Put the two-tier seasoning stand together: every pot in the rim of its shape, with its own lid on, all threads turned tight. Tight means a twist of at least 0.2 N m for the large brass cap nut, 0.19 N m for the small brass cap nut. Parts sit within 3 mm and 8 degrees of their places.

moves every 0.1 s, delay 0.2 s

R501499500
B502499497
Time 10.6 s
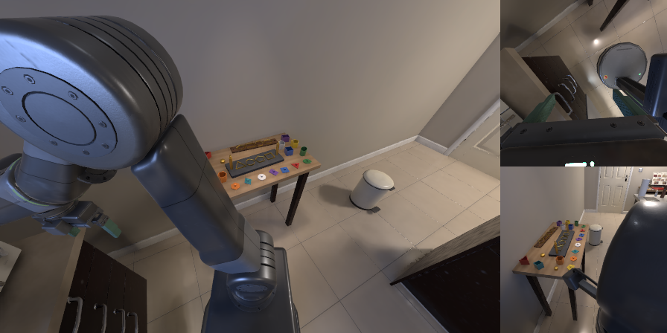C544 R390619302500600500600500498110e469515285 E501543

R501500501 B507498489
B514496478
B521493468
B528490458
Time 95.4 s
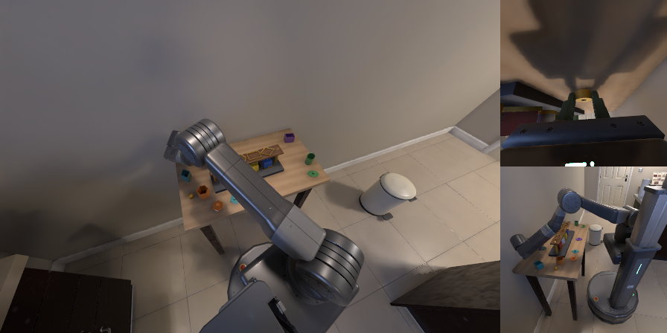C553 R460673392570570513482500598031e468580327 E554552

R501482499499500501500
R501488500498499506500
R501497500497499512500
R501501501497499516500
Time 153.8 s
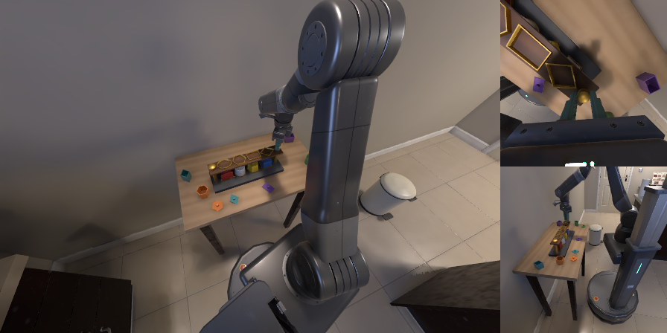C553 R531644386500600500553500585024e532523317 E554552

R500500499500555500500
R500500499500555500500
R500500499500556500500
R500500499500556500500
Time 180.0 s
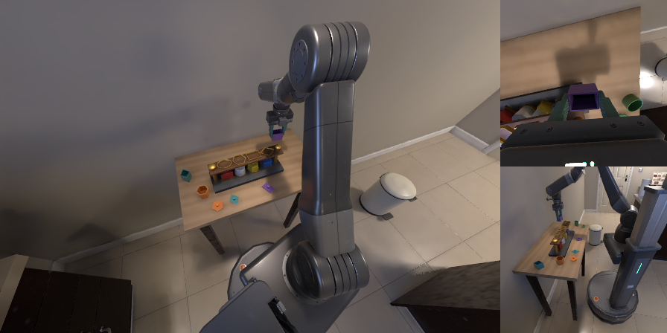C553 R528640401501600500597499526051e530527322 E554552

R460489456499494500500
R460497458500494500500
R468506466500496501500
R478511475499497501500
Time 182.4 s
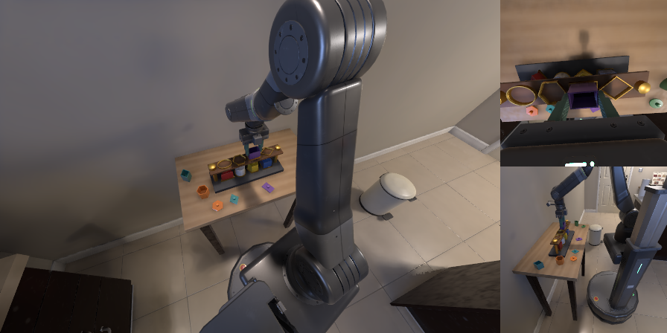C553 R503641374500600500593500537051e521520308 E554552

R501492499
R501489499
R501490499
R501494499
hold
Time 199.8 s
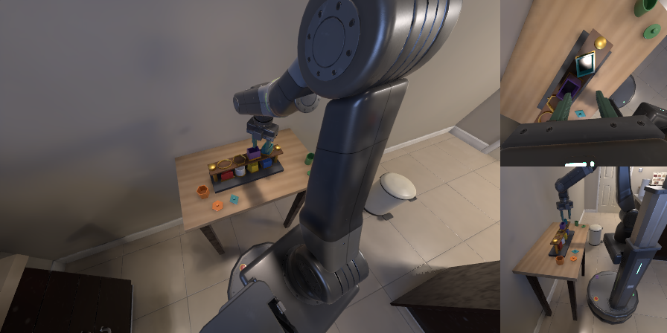C553 R506631365500600500589500454047e527514296 E554552

R467534457499496501500
R469540459500496501500
R471545462500496501500
R474549467499497501500
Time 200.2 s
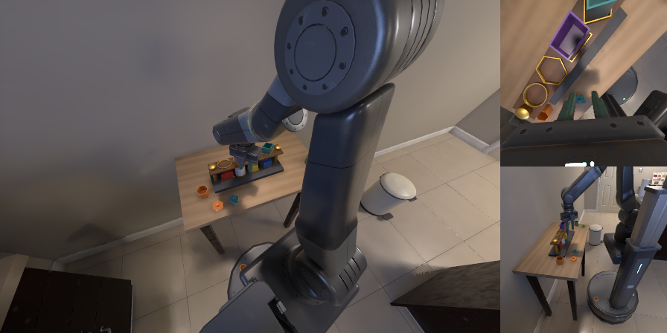C553 R492645346500600500592500460030e519515293 E554552

R479548473499498501500
R486541480500498500500
R493527488
R498512495
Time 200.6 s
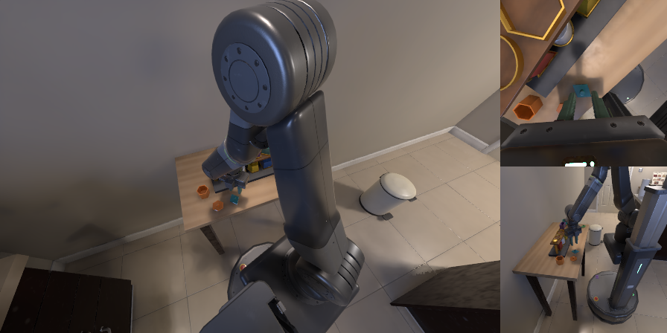C553 R483664334501600500593499464030e503523298 E554552

hold
R501500500500500501500
hold
hold
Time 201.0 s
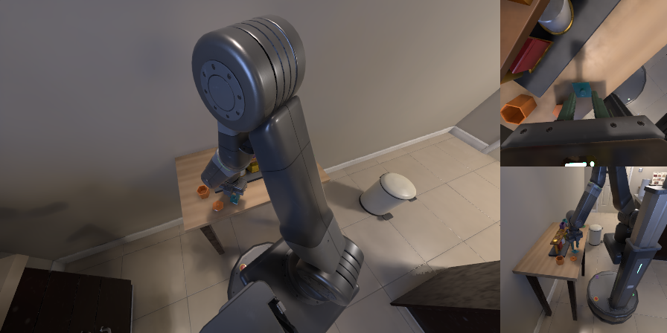C553 R482667333500600500593500464030e500525299 E554552

hold
R500506500
R500512500
R500514500
R501511500
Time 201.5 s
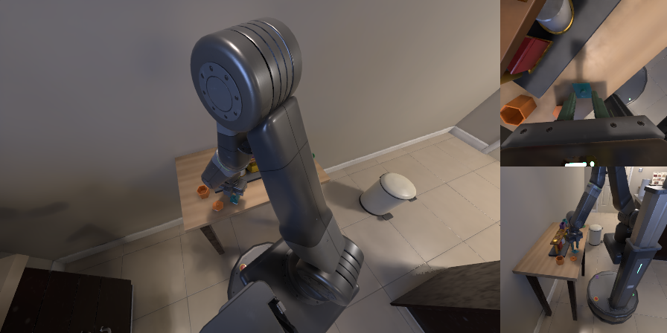C553 R481670333500600500593500464030e498526300 E554552

R502506500
hold
hold
R501500500500500500470
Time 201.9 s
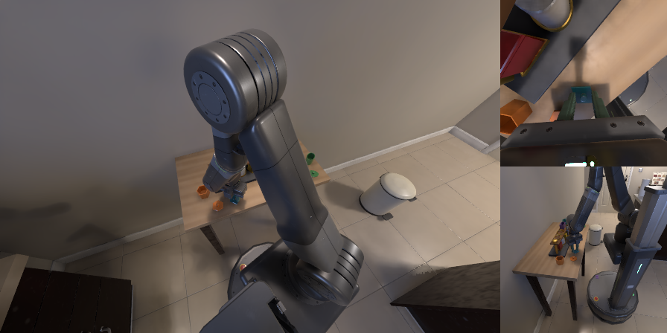C553 R482673333500600500593500464030e496529302 E554552

hold
hold
R501499499
hold
hold
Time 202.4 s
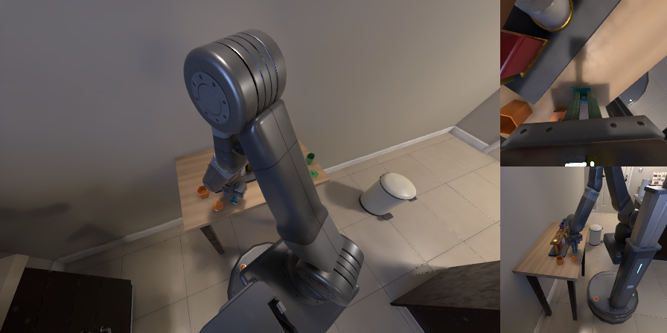C553 R482673333500600500593500464012e496529302 E554552

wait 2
R503487503500498500500
R506474507500494500500
R513462514500487501500
R519456521500481500500
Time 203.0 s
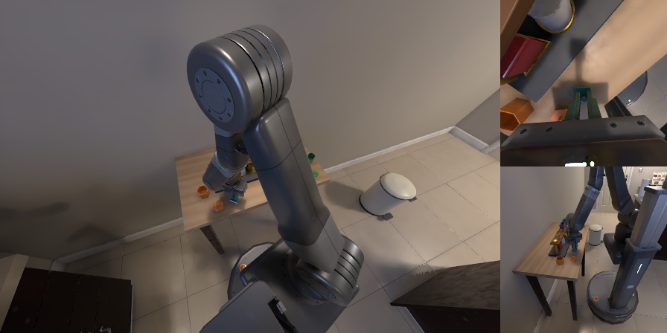C553 R482668335500600500595500467012e500525300 E554552

R523455526500477500500
R524457529500475500500
R525460531500473499500
R526462531500472499500
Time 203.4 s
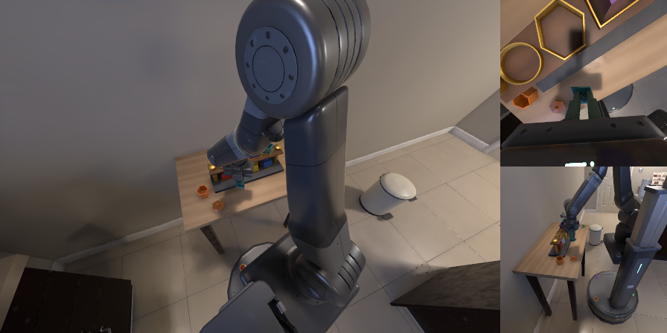C553 R491650345499600500600501499012e516517295 E554552

R527465532500471500500
R528467534501471500500
R529472535501469499500
R529476536500468499500
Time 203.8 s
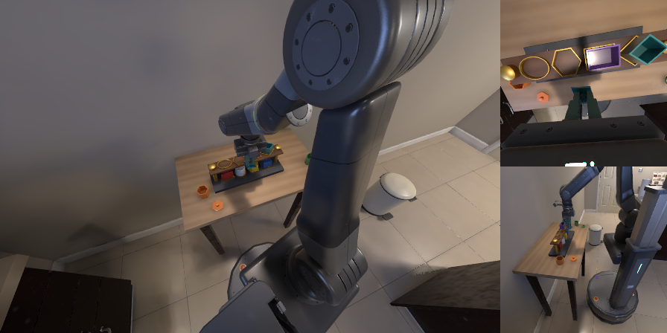C553 R502634359499600500592501540012e526514294 E554552

R530484537500467500500
R530493536501467500500
R525504529501473500500
R518510521501481499500
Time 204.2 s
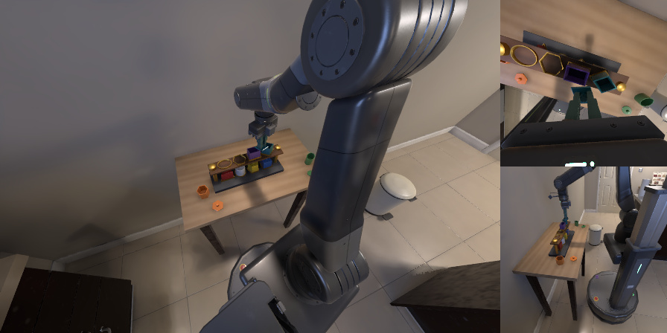C553 R514627375499600500562501578012e530515301 E554552

R510509511500490499500
R503503502500496500500
R500499499
hold
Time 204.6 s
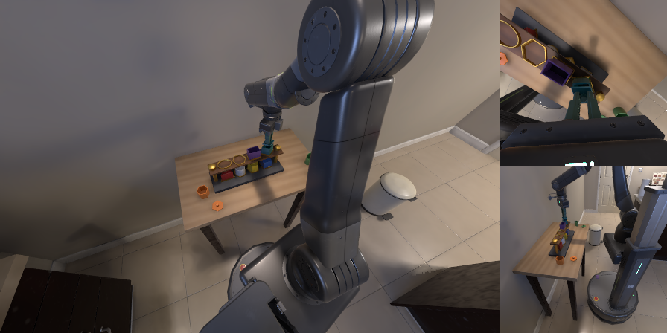C553 R519631381500600499547501588012e530518306 E554552

hold
hold
R500500499
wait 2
R500499499
hold
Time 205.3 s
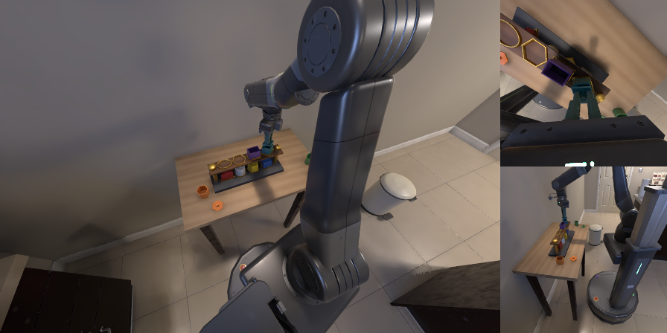C553 R518630381500600500547500588012e530518306 E554552

hold
R500504499
R500508500
R500508500
R501506499
R501505499
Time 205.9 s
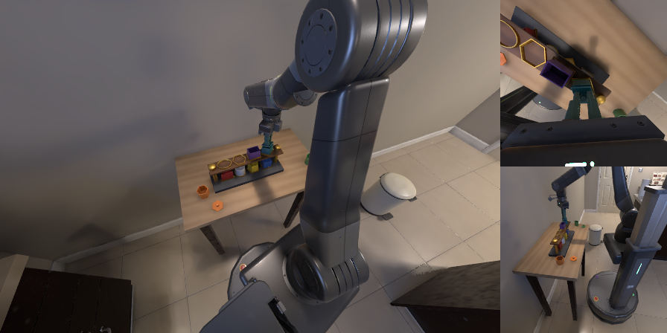C553 R518633381500600500547500588012e529519308 E554552

R501505499
hold
hold
R500501499500500500513
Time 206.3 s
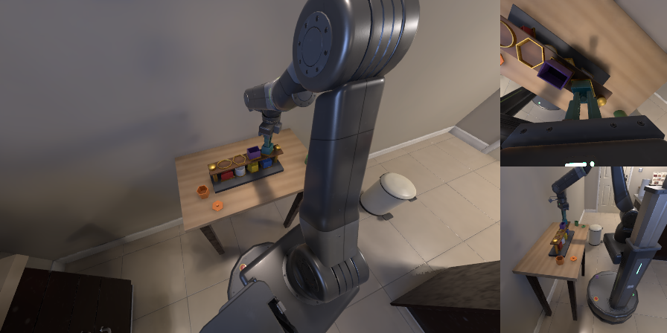C553 R518635381500600500547500588012e529519309 E554552

hold
hold
hold
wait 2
R502498499
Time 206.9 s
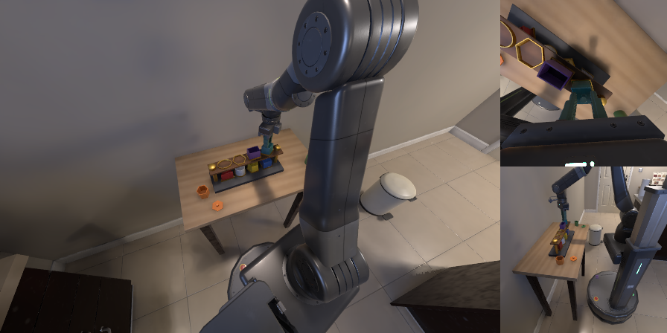C553 R518635381500600500547500588025e529519309 E554552

R505488500500503500500
R510480501500508500500
R523483503501519500500
R536493505500529500531
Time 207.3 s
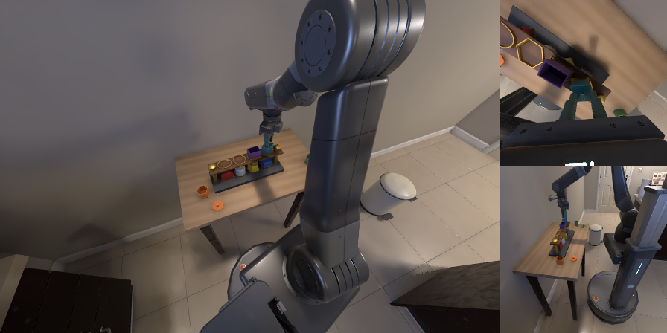C553 R520631381500600500552500586025e530518307 E554552

R543505506500535500500
R544514506500536500500
R543520506500536500500
R543523506500536500500
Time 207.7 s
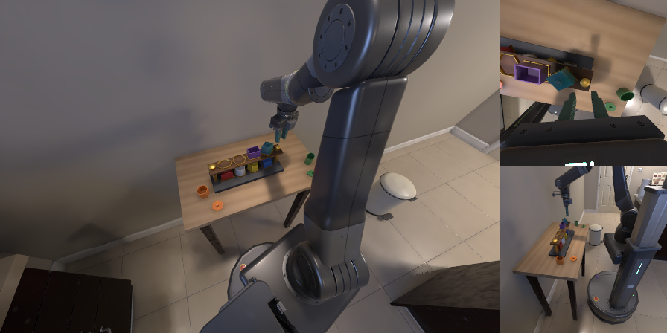C553 R537632384500600500585500552050e536518309 E554552

R542526506500535499500
R542527506500534499500
R541529506500534500500
R540530505501534500500
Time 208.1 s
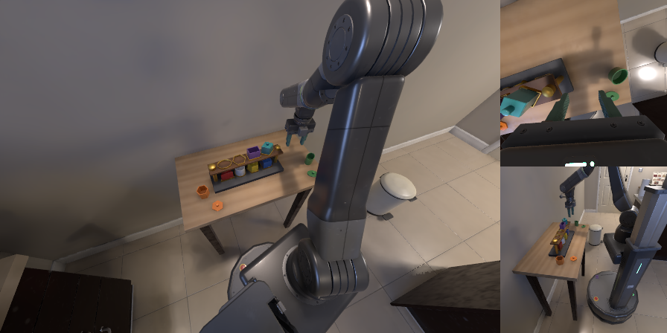C553 R555643387500600499600500502056e543523319 E554552

R539531505501533499500
R537530505500531499500
R531527504500526500500
R522521502501519500500
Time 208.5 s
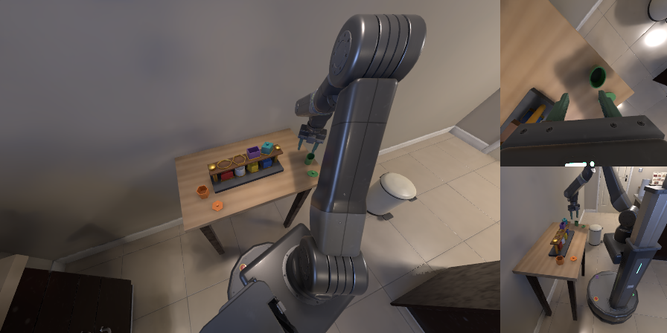C553 R571656390500600500589500455056e551531329 E554552

R511511500501510499500
R503503499
hold
R500499499
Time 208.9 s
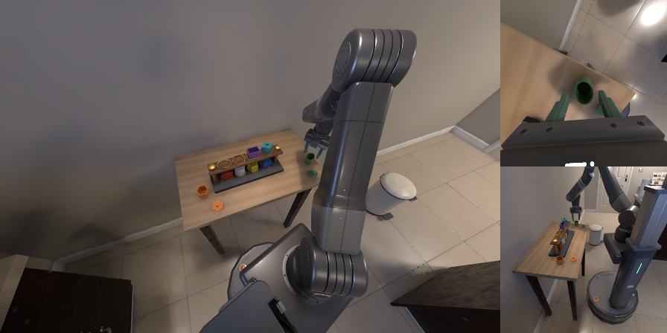C553 R577663391500600500580500439056e554534333 E554552

R500500499
R500505499
R500511499
R500515499
R500515499
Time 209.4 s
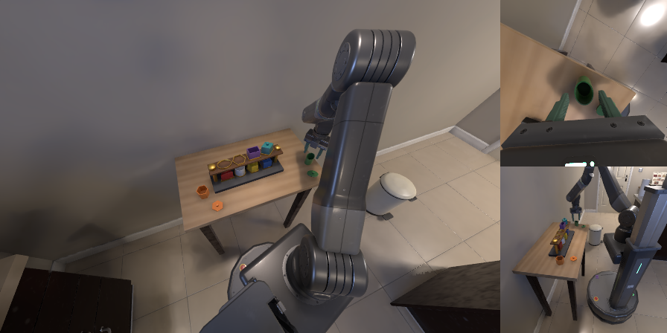C553 R577664391500600500580500440056e555536335 E554552

R499511499
R499507499
R500503498
hold
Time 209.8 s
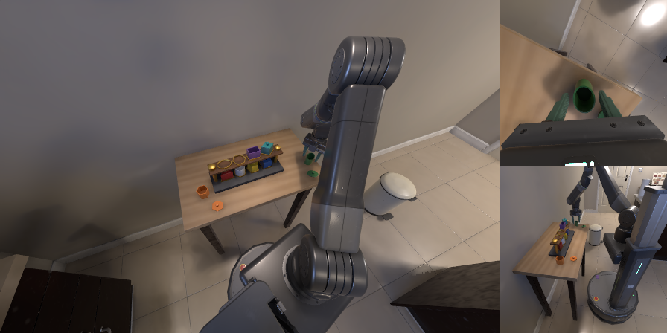C553 R577670391500600500580500440056e555539338 E554552

R500499499
R500499499500500500474
hold
hold
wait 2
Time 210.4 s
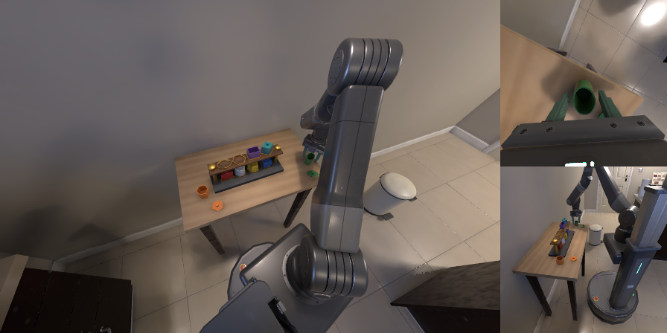C553 R577671391500600500580500440056e555539338 E554552

hold
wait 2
R499485499
R499469499500499501500
R495453497500496500500
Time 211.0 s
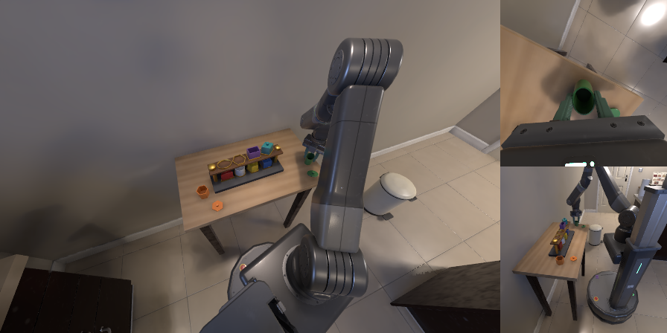C553 R577670390500600500580500440039e555538337 E554552

R489445496500492500500
R478444493500486500500
R469450491499479500500
R462458488499474500500
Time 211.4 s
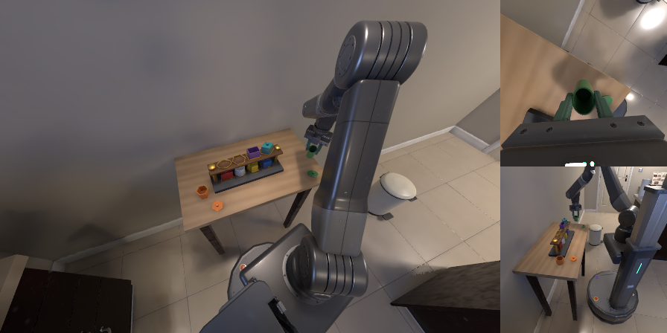C553 R574650390500600501585500447039e551526323 E554552

R459463488500471500500
R456469487500469501500
R454473486500468501500
R453477486500467500500
